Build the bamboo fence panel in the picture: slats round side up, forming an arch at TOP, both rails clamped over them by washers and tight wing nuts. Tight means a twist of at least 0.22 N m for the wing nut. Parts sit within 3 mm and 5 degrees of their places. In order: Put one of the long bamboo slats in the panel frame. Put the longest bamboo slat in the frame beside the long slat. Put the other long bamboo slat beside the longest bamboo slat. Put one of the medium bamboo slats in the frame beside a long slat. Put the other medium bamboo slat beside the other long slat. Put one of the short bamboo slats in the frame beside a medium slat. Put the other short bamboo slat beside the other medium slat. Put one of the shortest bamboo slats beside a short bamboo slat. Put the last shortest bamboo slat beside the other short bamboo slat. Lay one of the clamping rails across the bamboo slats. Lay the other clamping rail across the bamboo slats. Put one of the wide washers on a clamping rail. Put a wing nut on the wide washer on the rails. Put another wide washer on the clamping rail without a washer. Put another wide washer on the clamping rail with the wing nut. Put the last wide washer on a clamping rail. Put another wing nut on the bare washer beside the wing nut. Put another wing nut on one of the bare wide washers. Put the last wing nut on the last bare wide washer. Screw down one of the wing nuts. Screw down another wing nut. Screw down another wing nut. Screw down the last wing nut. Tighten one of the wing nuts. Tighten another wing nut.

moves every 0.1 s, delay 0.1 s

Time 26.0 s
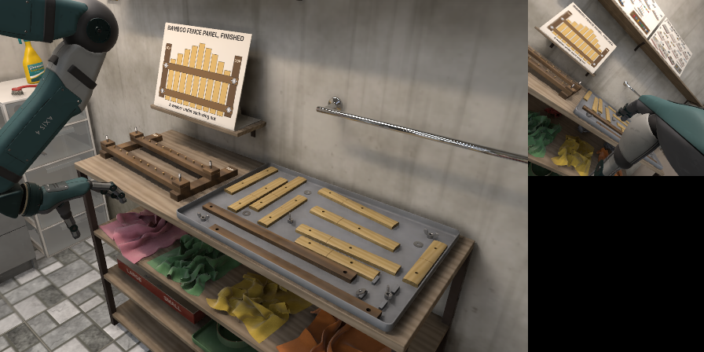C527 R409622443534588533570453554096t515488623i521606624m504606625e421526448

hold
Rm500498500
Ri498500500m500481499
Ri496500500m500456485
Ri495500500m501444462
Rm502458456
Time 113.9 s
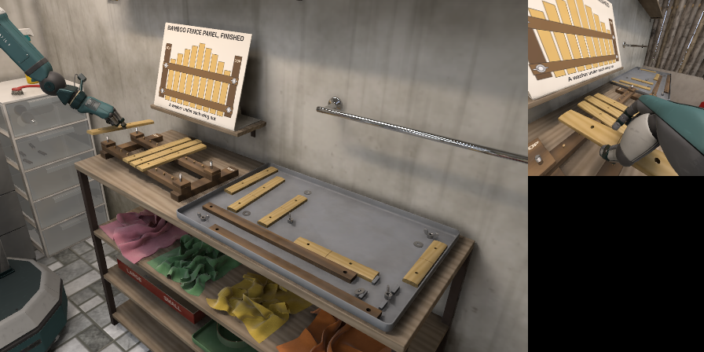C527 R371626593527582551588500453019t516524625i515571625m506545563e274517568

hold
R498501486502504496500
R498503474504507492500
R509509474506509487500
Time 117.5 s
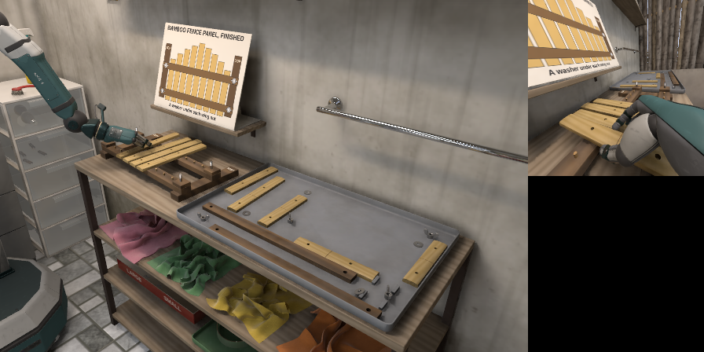C527 R391646596548565560583490445019t516524624i515571625m506545563e297541572

hold
R500501500
R501501499
hold
R500501500t500507499
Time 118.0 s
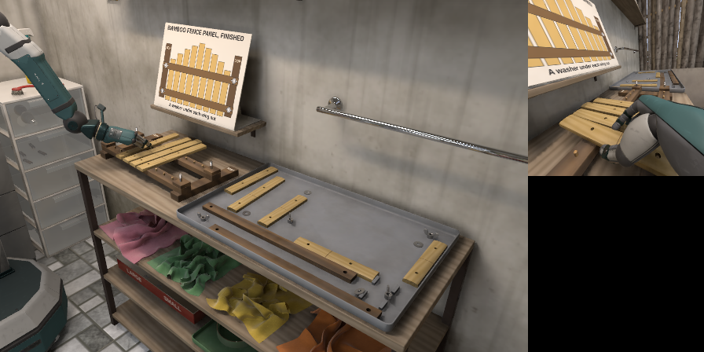C527 R390646597548564560583490444019t516524624i515571625m506545563e297541572

Rt500508499i501491498
Ri501492498
hold
hold
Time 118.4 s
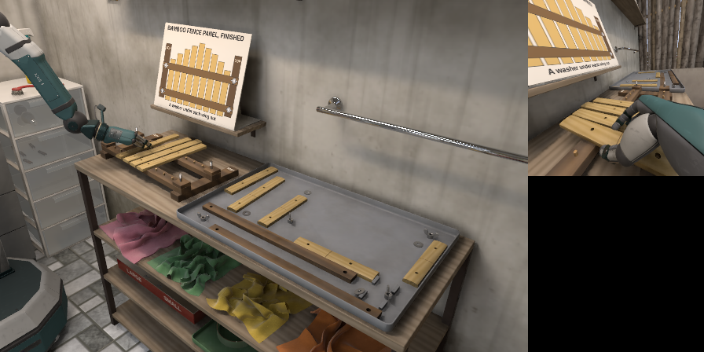C527 R390646596548564560583490444019t516523624i516570625m506545563e297542572

Rt500504499i500496499
Rt501500500i500500501
Rt500498500i500502500
Rt500496500i500504500
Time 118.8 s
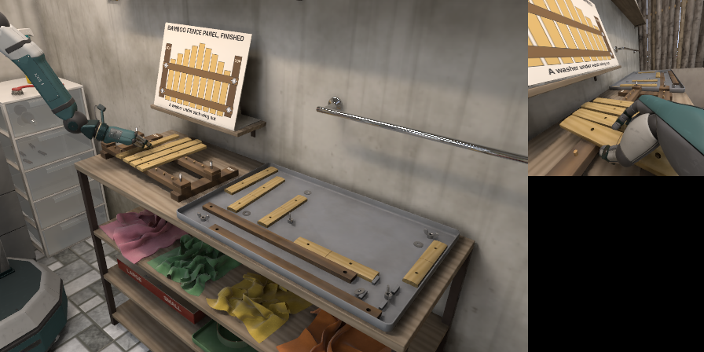C527 R390646597548564560583490444020t516523625i516571626m506545563e297542572

Ri500504500
hold
Ri499504500
Ri499505500
hold
Ri499506501
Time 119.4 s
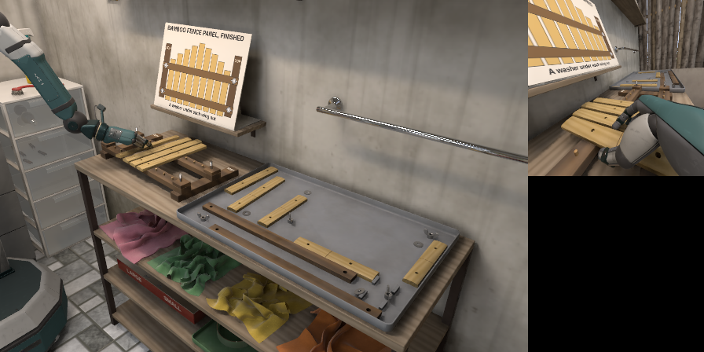C527 R390646597548564560583490444024t516519624i516572625m506545563e297542572

R501500500
Ri499506501
R501498500
R501495499i499507500
R499490499i500506500
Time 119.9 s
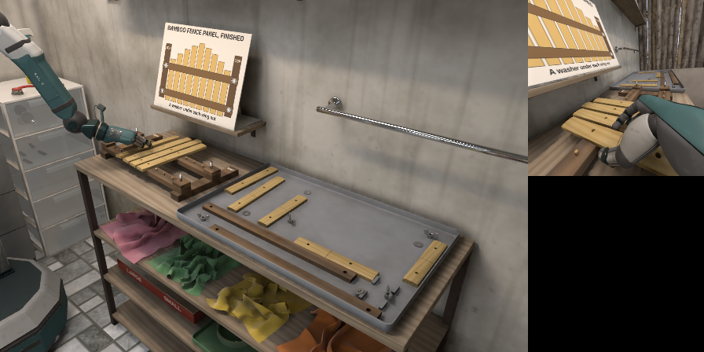C527 R390646597548564560583490445025t516519624i515574625m506545563e297541572

R496483499t500499500i500501500m500499502
R492476499i501497500m500499506
R490472498i500496500m500498507
R490475498t499500500m500499507
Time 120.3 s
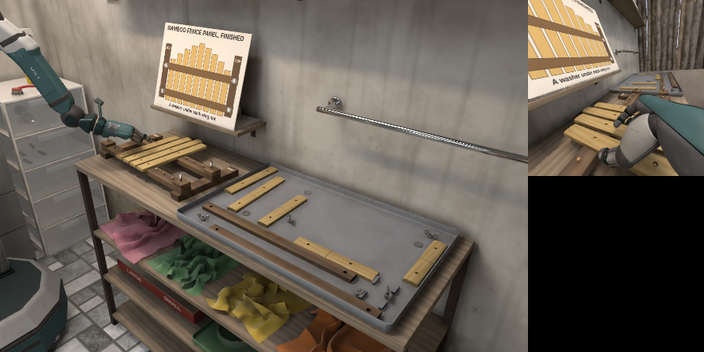C527 R389639596548564560583490444027t516519624i515578626m506544565e294536571

R492482499m500500506
R495490500
hold
R500499500
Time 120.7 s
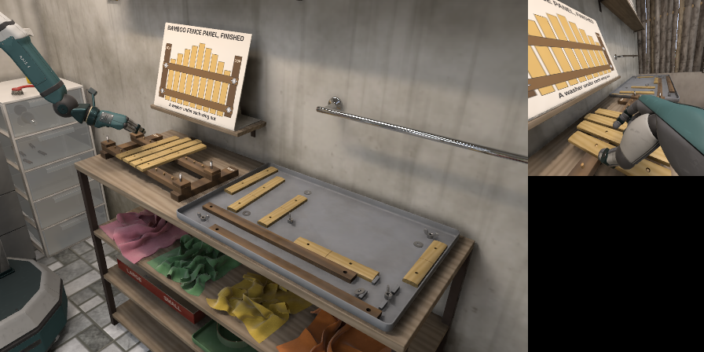C527 R386632596548564560582490444026t515518624i515575626m506543573e288529570

hold
hold
B502500500
B508500500
B518500499
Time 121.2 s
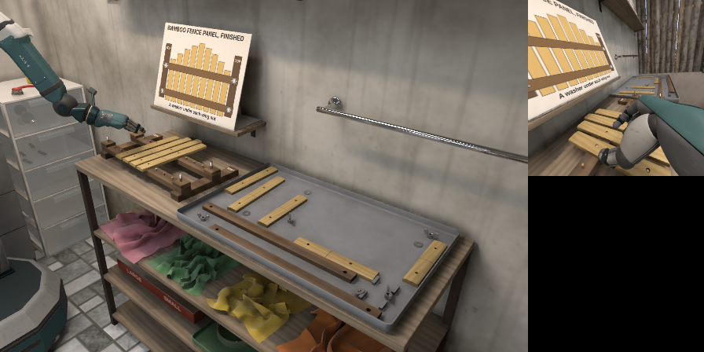C527 R386631596548564560583490444026t515518624i515575626m506543574e288529570

B528500498
B537500498
B545500497
B552500497
